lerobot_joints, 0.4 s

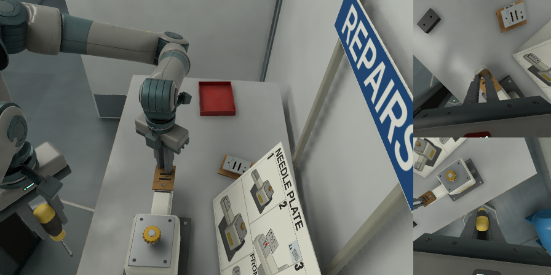R joints 98 36 -74 135 -70 100 -53, 396 -139 292, 0 0 -100, -42 -91 0, 29. L joints 64 36 -63 123 77 -110 154, 498 162 124, 0 1 -100, 96 -27 0, 15. Torso joints 667. Base. Camera 724 -343 870, -15 64 -75, 96 27 4
{"right_j1.pos": 98.4, "right_j2.pos": 36.3, "right_j3.pos": -73.9, "right_j4.pos": 135.4, "right_j5.pos": -70.2, "right_j6.pos": 99.7, "right_j7.pos": -53.2, "right_grip.pos": 23, "left_j1.pos": 64.1, "left_j2.pos": 36.1, "left_j3.pos": -63.2, "left_j4.pos": 122.7, "left_j5.pos": 77.2, "left_j6.pos": -110.1, "left_j7.pos": 153.6, "left_grip.pos": 12, "t1.pos": 667.2, "forward.pos": 0.0, "left.pos": 0.0, "turn_left.pos": 0.0}

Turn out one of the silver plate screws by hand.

{"right_j1.pos": 98.4, "right_j2.pos": 36.3, "right_j3.pos": -73.9, "right_j4.pos": 135.4, "right_j5.pos": -70.2, "right_j6.pos": 99.7, "right_j7.pos": -53.2, "right_grip.pos": 0, "left_j1.pos": 65.7, "left_j2.pos": 36.8, "left_j3.pos": -65.3, "left_j4.pos": 122.7, "left_j5.pos": 77.8, "left_j6.pos": -108.3, "left_j7.pos": 125.6, "left_grip.pos": 12, "t1.pos": 667.2, "forward.pos": 0.1, "left.pos": 0.0, "turn_left.pos": 0.0}
